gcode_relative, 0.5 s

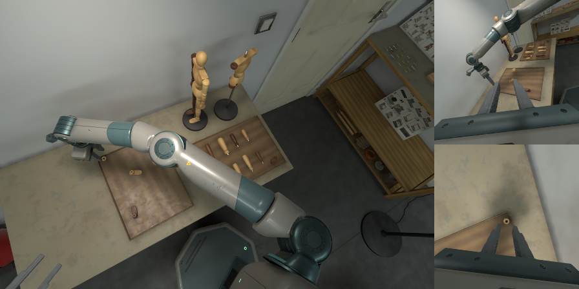R 818 -147 91, 0 0 -100, 50 -87 1, 33. L 592 160 343, 14 -88 -45, -96 -1 -28, 38. Base. Camera 352 -104 1028, 7 -37 -93, -84 -53 14

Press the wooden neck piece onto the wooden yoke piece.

T1 G91 G1 X1.2 Y1.0 Z-7.8
T2 G91 G1 X-0.1 Y0.5 Z0.0
